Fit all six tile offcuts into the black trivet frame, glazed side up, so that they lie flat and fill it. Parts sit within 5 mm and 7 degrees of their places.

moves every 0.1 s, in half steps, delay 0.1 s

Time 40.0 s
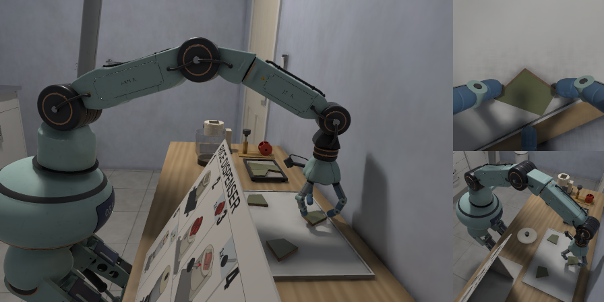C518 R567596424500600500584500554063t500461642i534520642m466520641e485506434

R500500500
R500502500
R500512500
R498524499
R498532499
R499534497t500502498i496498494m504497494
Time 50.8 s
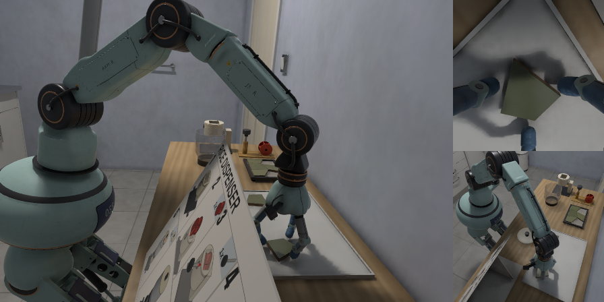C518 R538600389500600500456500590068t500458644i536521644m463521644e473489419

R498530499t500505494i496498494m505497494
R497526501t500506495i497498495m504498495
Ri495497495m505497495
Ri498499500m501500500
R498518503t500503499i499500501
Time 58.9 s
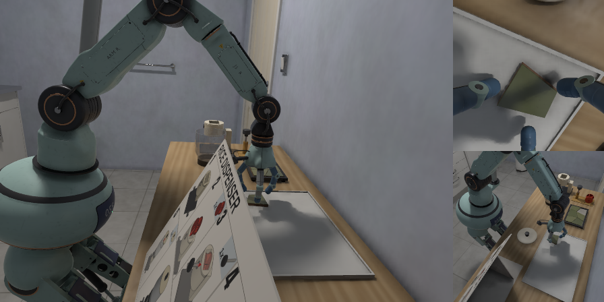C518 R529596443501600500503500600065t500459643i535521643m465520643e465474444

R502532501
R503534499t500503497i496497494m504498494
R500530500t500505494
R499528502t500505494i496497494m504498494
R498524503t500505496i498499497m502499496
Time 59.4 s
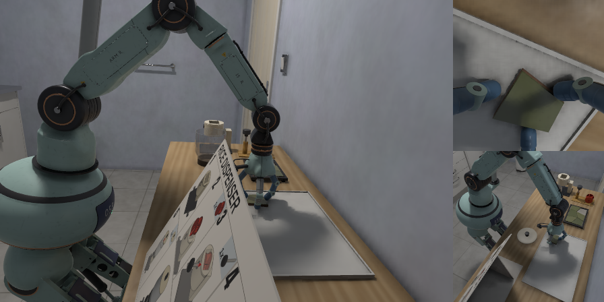C518 R529603443501600499503501600058t500461638i531518637m469518638e468478444

Rt500508496i500500501m500500501
R499518502t500506502i496499500m503498500
Rt500500505i493498499m507497499
hold
R499516502i494497499m506497499
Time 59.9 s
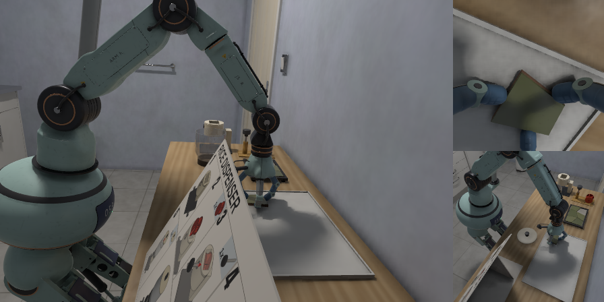C518 R530603443501600500503500600052t500468635i530517635m470517635e469478444

R499506502
R500496504
R499488502502500501500
R500482500t500501502
R500478500t500502500
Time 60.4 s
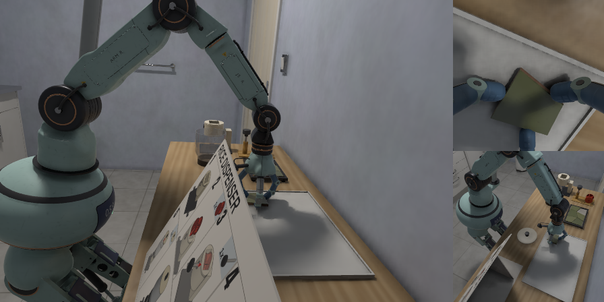C518 R529601443500600500503500600052t500465639i530515636m470516636e468477444

R499480502i495499499
R499488502t500502499
R500496500
hold
hold
R501484505500500496500
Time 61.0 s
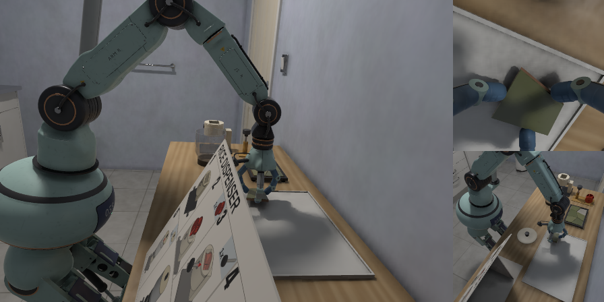C518 R529598444500600500503500600052t500466640i530516636m470516636e466475444

R502468515501500491500m505499499
R503462534502500478500
R508460556503502464500
R515460581506502459500m505498499
R521466601512502461500
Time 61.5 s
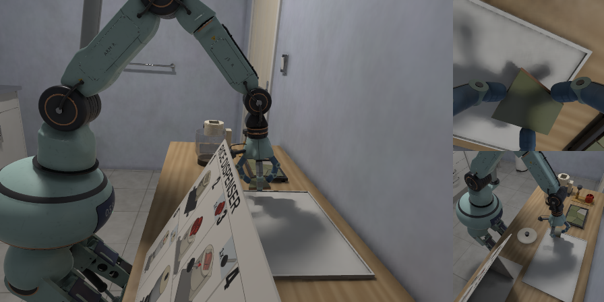C518 R531590451517599501504499600052t500466640i530516636m470516636e458468447

R526474613514502469500
R526482616515500479500
R525494615512500491500
R524502617512500500500i495499499
R523508618508500507500
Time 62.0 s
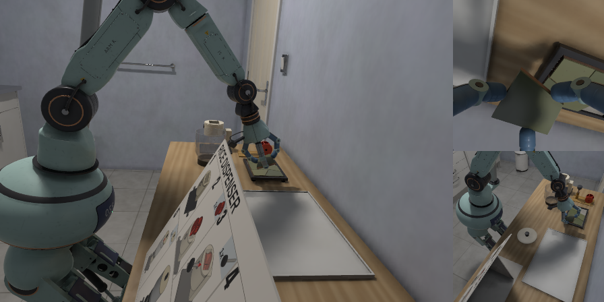C518 R539584481540591510504487599052t500466640i530516636m470516636e455466456

R525510618501502517500
R527516614490502532500
R526522604482502543500
R524528582477504542500
R521530559477502538500
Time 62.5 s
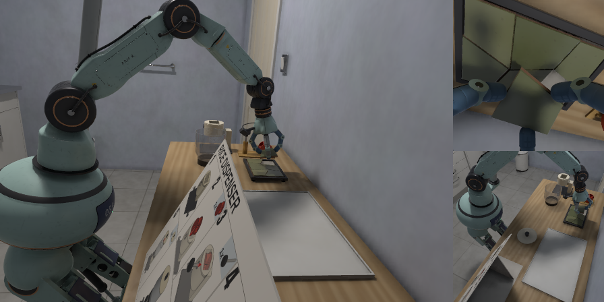C518 R546588512519598505508493599052t500466640i530516636m470516637e467483472

R513528536482502526500m505499499
R508528521488502516500
R506524510492500509500
R503518502
hold
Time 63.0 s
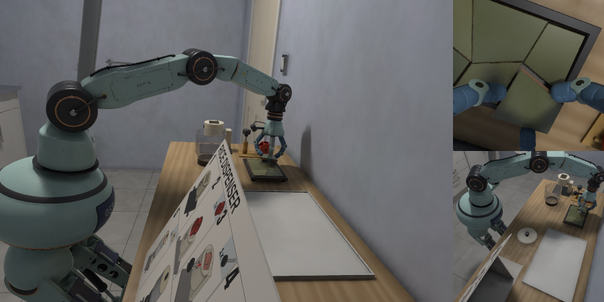C518 R549595521495599490510510599052t500467639i530516636m470516637e479513485

R501502498
hold
hold
R498504499501502498500
R497510498500502496500
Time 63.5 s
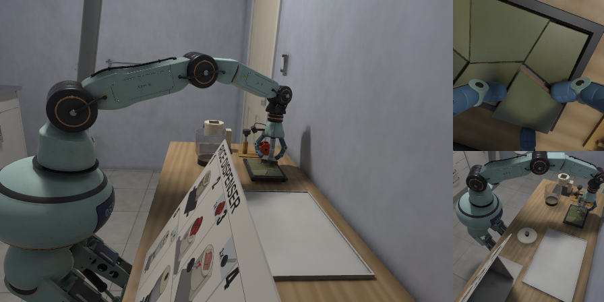C518 R549597521495599490509510599052t500467639i530516636m470516637e479514485

R498510499
R500510500
R502508501
R502504501t500503498i496499499m504499499
Rt500501500i499500500m501499500
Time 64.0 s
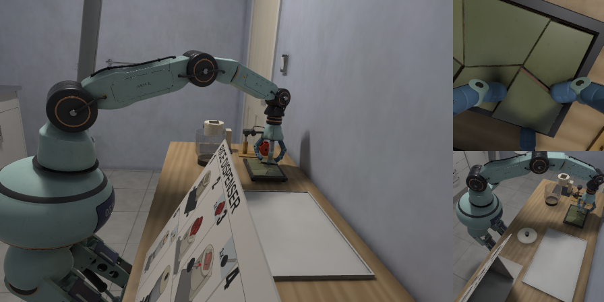C518 R549599521497599490511510599051t500467639i530516636m470516637e478513485

R500500500t500498502i501501502m499500502
R500496500t500496504i503502504m497502504
R501492498t500496505i504502506m497502505
R500488500t500497503i503502504
R500486500
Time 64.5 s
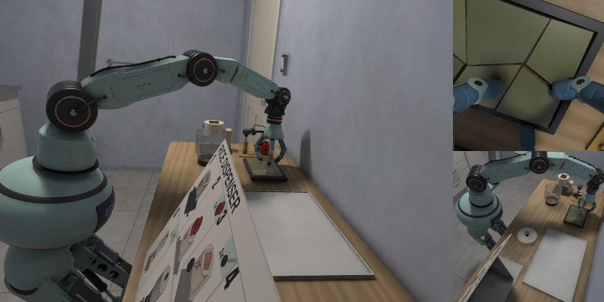C518 R549598521497599490511510599059t500463644i532517640m466518641e478513485

Ri501501501
Rt500499499m500501500
Rt500498498i501501500
Ri501501500
R498496499m500501500
